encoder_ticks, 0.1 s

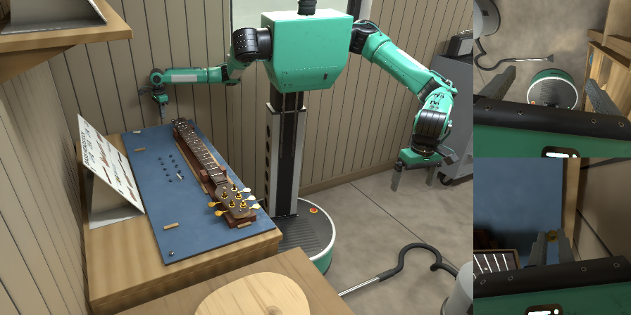R joints -56 -1 93 93 56 -94 -22, -278 -631 77, 0 0 -100, -93 -38 0, 16. L joints 68 21 -66 72 66 -98 45, 702 130 197, 0 0 -100, 0 -100 0, 110. Torso joints 786. Base. Camera 1442 -557 833, -84 16 -52, 20 98 -2
1415,2033,3111,3110,2684,979,1793,16,2825,2287,1298,2863,2795,934,2556,110,786,0,0,2048

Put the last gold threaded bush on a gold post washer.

1405,2032,3119,3124,2695,966,1800,0,2825,2287,1298,2863,2795,934,2556,110,787,0,0,2048
